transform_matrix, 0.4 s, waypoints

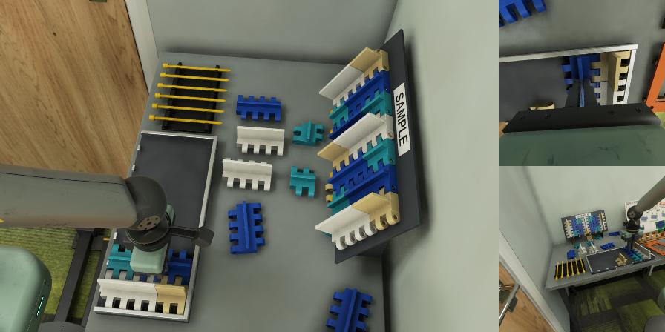R 384 186 861, 0 0 -100, 0 -100 0, 7. Base. Camera 570 -123 1695, -5 53 -84, 99 10 0
matrix: 1.000 0.001 -0.001 0.384 0.001 -1.000 0.001 0.186 -0.001 -0.001 -1.000 0.861; gripper: 0.007
base: 0.000 0.000 0.000

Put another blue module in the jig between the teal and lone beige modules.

matrix: 1.000 0.001 -0.009 0.386 0.001 -1.000 0.004 0.186 -0.009 -0.004 -1.000 0.867; gripper: 0.022
